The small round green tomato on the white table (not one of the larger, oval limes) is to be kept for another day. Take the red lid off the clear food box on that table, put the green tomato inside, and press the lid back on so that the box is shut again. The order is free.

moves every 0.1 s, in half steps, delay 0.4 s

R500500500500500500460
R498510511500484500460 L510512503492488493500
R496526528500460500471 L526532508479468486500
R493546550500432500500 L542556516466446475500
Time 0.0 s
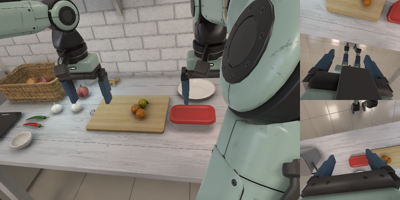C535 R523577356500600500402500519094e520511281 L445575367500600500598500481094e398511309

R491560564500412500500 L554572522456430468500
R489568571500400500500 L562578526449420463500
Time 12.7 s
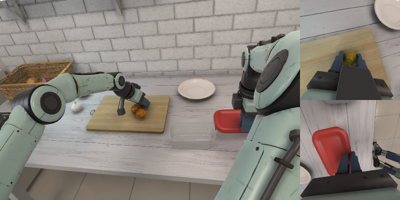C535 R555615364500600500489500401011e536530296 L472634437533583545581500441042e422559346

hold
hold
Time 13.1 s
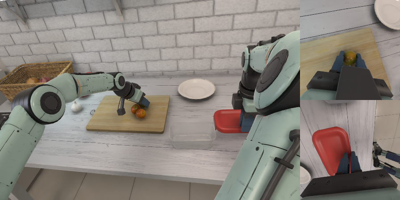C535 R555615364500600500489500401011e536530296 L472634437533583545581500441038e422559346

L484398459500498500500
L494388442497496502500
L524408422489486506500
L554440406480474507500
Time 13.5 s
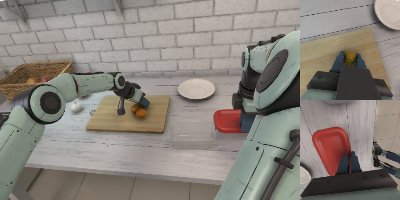C535 R555615364500600500489500401011e536530296 L471634436533583545581500441038e422559346

L582470396474464509500
L595488393473460510500
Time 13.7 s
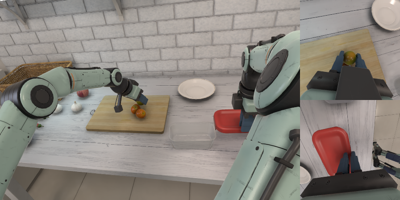C535 R555615364500600500489500401011e536530297 L470624433533583546581500442038e419547342

L601496391471460512500
L602500393474462512500
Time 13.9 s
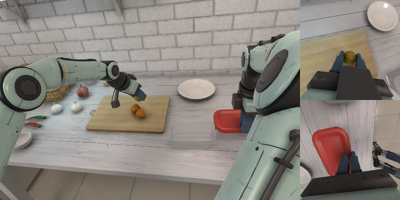C535 R555615364500600500489500401011e536530296 L470618429532584545582500443038e420542340

L604500392474462512500
L604502392474462512500
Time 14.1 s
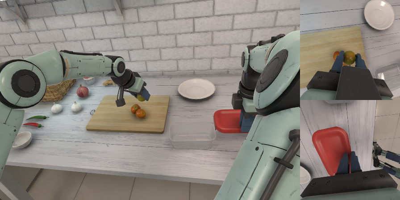C535 R555615364500600500489500401011e536530297 L478614419524588541588497453038e430536333

L604506392474466509500
L602512393479470508500
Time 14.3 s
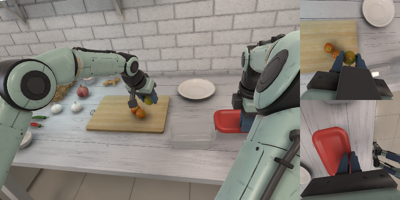C535 R555615364500600500489500401011e536530297 L486614410517592536593497463038e438536329

L592522406486480505500
L578528421492488503500
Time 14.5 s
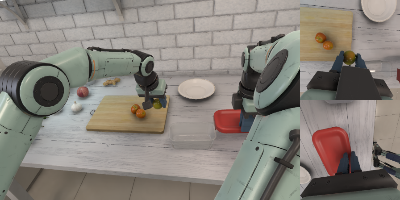C535 R555615364500600500489500401011e536530297 L492614404513594532595497470038e442537327

L551524449
hold
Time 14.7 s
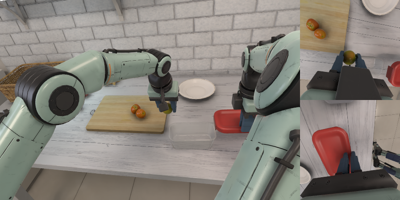C535 R555615364500600500489500401011e536530296 L500615395507596527598499480038e449540324

hold
L503500498
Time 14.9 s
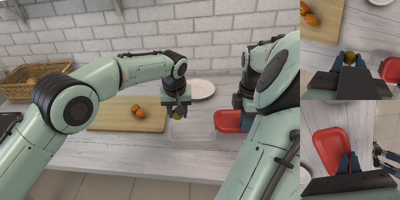C535 R555615364500600500489500401011e536530296 L509616386503598522599500488038e457544320

hold
hold
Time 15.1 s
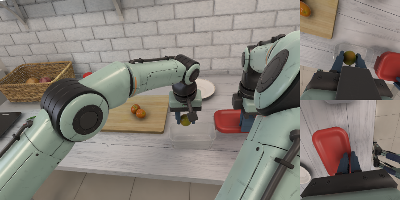C535 R555615364500600500489500401011e536530296 L514619381502598521599500490038e459546319

L500532500
L500564500
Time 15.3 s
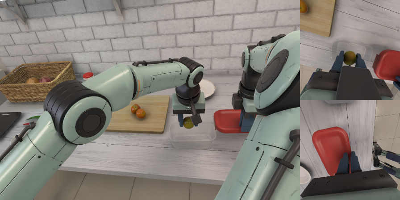C535 R555615364500600500489500401011e536530296 L514619381502598521599500490038e459546319

L500588500
L500590500
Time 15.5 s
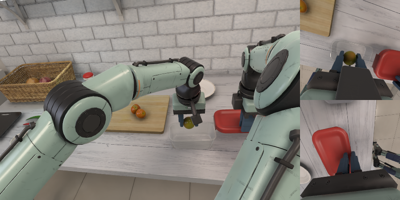C535 R555615364500600500489500401011e536530296 L514619381502598521599500490038e459546319

L500576500
L500560500
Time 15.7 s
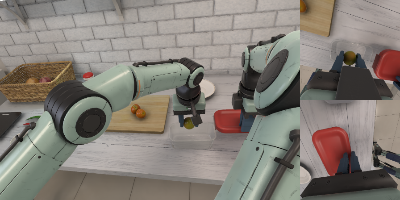C535 R555615364500600500489500401011e536530296 L514622381502598521599500490038e459547319

L500536500
L500520500
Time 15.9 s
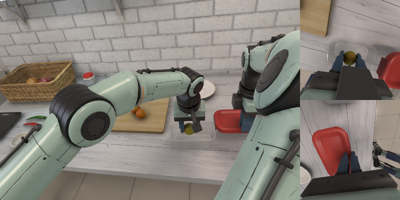C535 R555615364500600500489500401011e536530296 L514628381502598521599500490038e460548320

hold
hold
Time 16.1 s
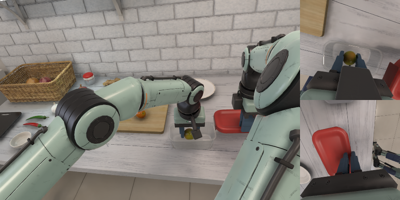C535 R555615364500600500489500401011e536530296 L514634381502598521599500490038e461551321

hold
L500500500500500500518
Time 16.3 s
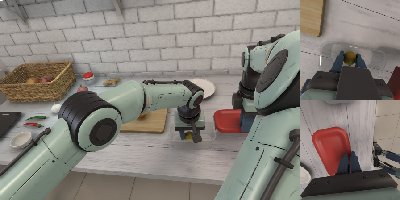C535 R555615364500600500489500401011e536530296 L515637381502598521599500490038e462553321

hold
hold
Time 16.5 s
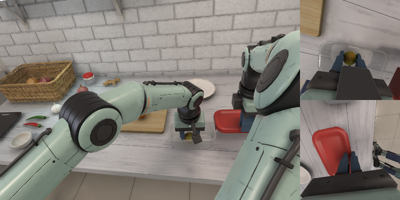C535 R555615364500600500489500401011e536530296 L514638381502598521599500490038e462553321

hold
L500494500
L500466500
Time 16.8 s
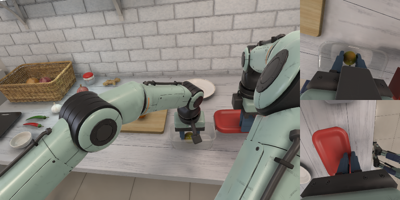C535 R555615364500600500489500401011e536530296 L514638381502598521599500490050e462553321

L500430500
L496398501
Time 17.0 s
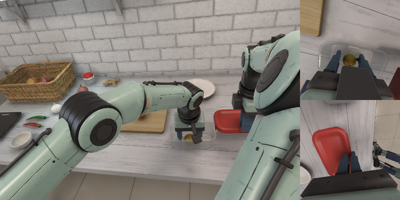C535 R555615364500600500489500401011e536530296 L514638381502598521599500490056e462553321

L487386502500500500538
L456392508
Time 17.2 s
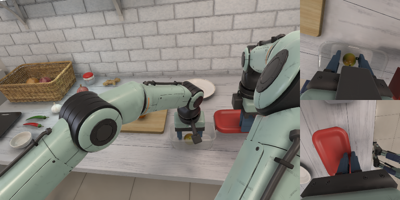C535 R555615364500600500489500401011e536530296 L514638381502598521599500490056e462553321

L422410513
L387432520
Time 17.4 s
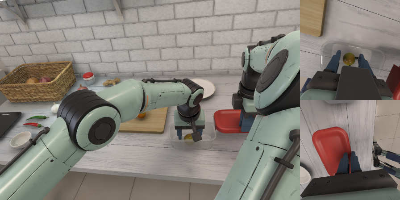C535 R555615364500600500489500401011e536530296 L514634381502598521599500490056e461551321

L367450523
L355462524
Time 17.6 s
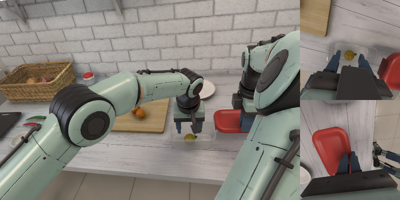C535 R555615364500600500489500401011e536530296 L514625381502598521599500490071e459547320

L352468524
L351468525
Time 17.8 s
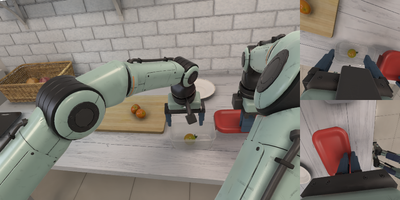C535 R555615364500600500489500401011e536530297 L509617382502598521599500490094e455541319

L355470524
L367472523
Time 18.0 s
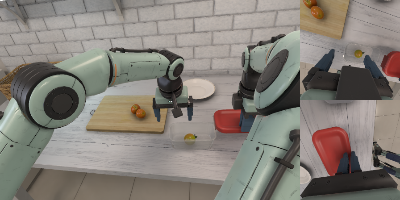C535 R555615364500600500489500401011e536530296 L497611384502598521599500490094e445530319

L386476518e435468494
L422484513
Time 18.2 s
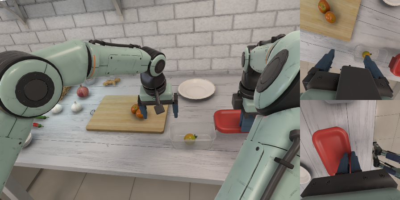C535 R555615364500600500489500401011e536530296 L488610386502598521599500490094e441528319

hold
hold
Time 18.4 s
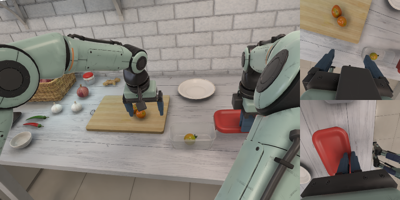C535 R555615364500600500489500401011e536530296 L476607388503598521599500490094e433523319

hold
hold
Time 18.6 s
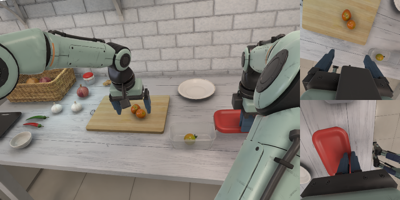C535 R555615364500600500489500401011e536530296 L466605389502598521599500490094e427520319

hold
R464500502504500499500
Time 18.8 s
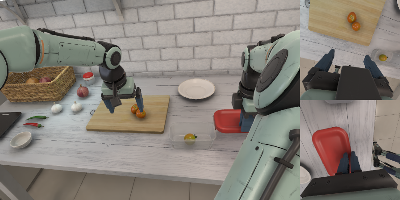C535 R555615364500600500489500401011e536530296 L462604390502598521599500490094e425519318

R428500504510500500500
R389498509516500498500
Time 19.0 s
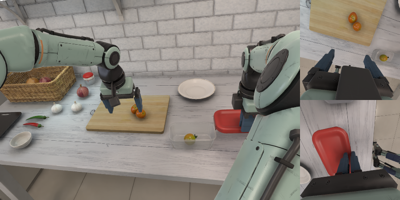C535 R555615364500600500489500401011e536530297 L461604390502598521599500490094e424519318

R369498509519500498500
R357498510522500499500
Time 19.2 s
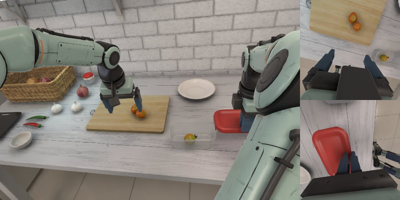C535 R555615364500600500489500401011e536530297 L461604390502598521599500490094e424519318

R356500509522500499500
R370506508519498498500
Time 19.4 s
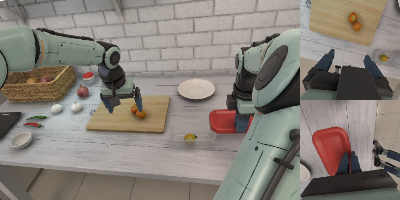C535 R546615365501600504489504401011e533526295 L461604390502598521599500490094e425519318

R391516505517498500500
R425532504
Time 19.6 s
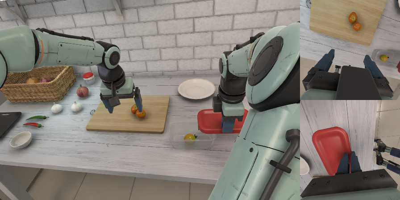C535 R538615366501600509489509401011e532524294 L461604390502598521599500490094e425519318

R457544503
R480544500503500500500
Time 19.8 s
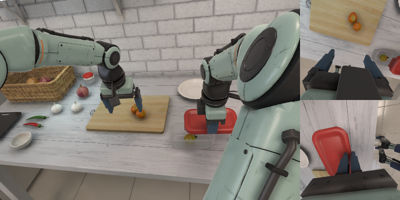C535 R527615366502599514489515402011e528521292 L461604390502598521599500490094e425519318

R493536500
R497526500
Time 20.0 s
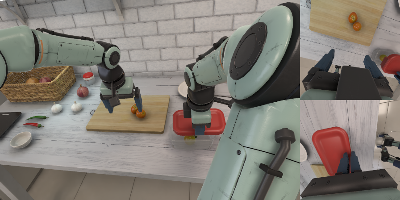C535 R517617367502598520490520402011e525519292 L461604390502598521599500490094e425519318

R500518500
R501510504
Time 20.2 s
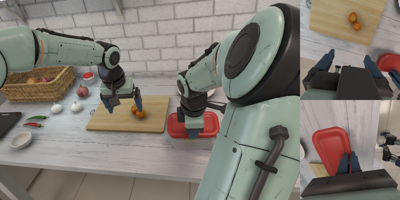C535 R515619367502598520490520403011e525520293 L461604390502598521599500490094e425519318

R502506509
R503504510496500501500
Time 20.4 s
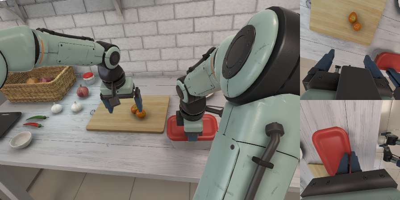C535 R515622367502598521490521403011e525521295 L461604390502598521599500490094e425519318

R503502510490500500500
R503502510486500501500
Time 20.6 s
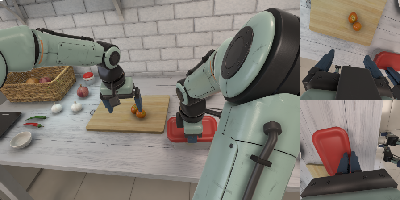C535 R515624367502598521490521403011e525521296 L461604390502598521599500490094e425519318

R501502512483500500500
R501504512481500502500
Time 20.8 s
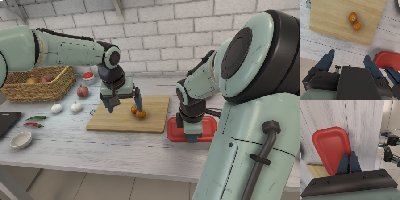C535 R515624368502598520490520403011e525522297 L461604390502598521599500490094e425519318

R500504510481500502500
R500504510480500503500
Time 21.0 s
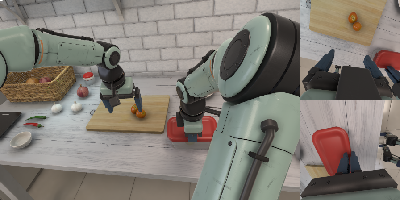C535 R515624368502598518490518402011e525523298 L461604390502598521599500490094e425519318

R500504510481500502500
R500502507487500502500
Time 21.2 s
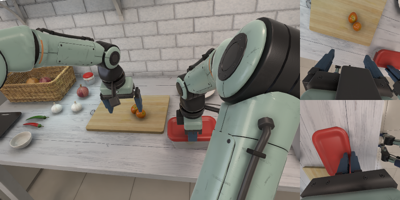C535 R515625370502599512490512401011e525525301 L461604390502598521599500490094e425519318

hold
hold
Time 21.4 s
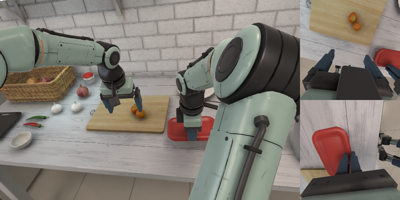C535 R515625370501600508490508401011e525526302 L461604390502598521599500490094e425519318

hold
hold
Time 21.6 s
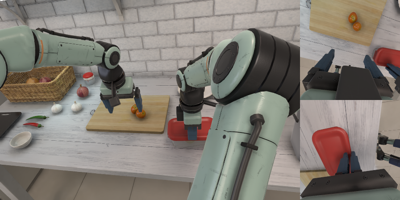C535 R515625371500600502489502401011e525529305 L461604390502598521599500490094e425519318

R500502500500500500515
hold
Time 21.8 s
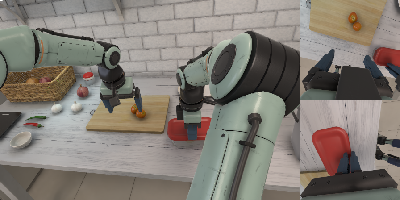C535 R515625371500600501490501401011e525530306 L461604390502598521599500490094e425519318

hold
hold
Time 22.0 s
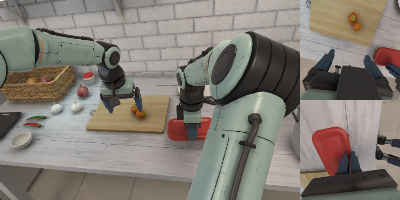C535 R515625371500600500490500401011e525530306 L461604390502598521599500490094e425519318

R500498503
R500486517
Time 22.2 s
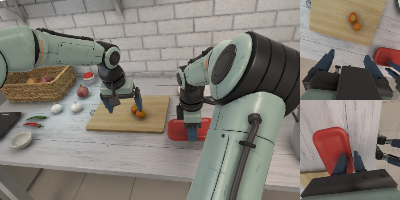C535 R515625371500600500490500401026e525530306 L461604390502598521599500490094e425519318

R503478538
R507486555
R508502564
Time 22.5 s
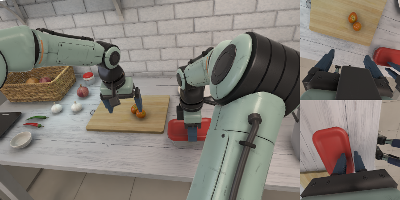C535 R515625371500600500490500401026e525530306 L461604390502598521599500490094e425519318

R507520550
R503528530
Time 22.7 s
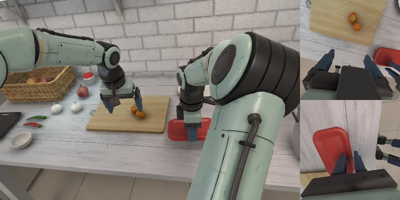C535 R515625372500600500490500401026e525530306 L461604390502598521599500490094e425519318

R501530512
R500526503e506518508
